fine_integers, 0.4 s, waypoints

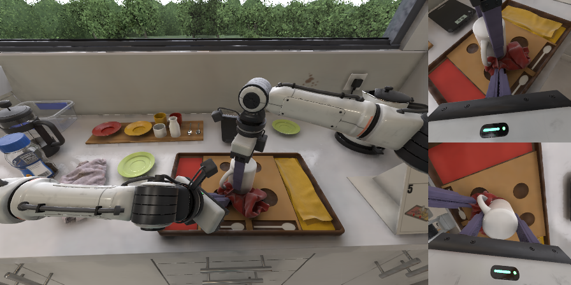R 490 -108 59, -2 1 -100, 87 -48 -3, 77. L 420 -46 36, 46 -47 -75, -72 -69 0, 2. Base. Head -3 39. Camera 156 -5 465, 78 -4 -63, -5 -100 0
48989,-10827,5874,-26849,-15839,207,7665,42041,-4556,3648,24919,-10610,9445,196,0,0,0,-531,6802

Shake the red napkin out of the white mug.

49556,-11458,6074,-27128,-15904,28,6684,41274,-3915,3648,24875,-10629,9408,45,-1,6,5,-537,6804
